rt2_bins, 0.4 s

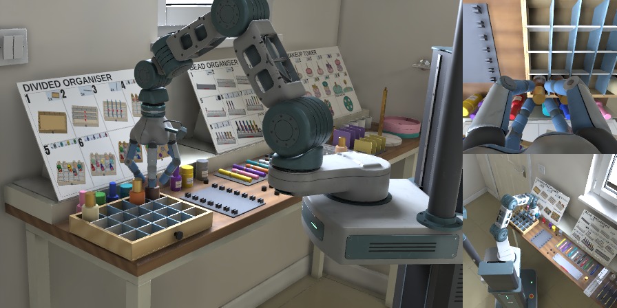R 512 -220 92, 0 0 -100, 100 -1 0, 33, tips 0 -26 158, 26 0 158, 0 26 158, -25 0 158. Base. Camera 512 1222 589, -13 -95 -29, -99 12 5

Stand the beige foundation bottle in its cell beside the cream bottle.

0 117 121 158 128 128 128 204 128 128 128 128 128 128 128 128 128 128 128 128 128 128 128
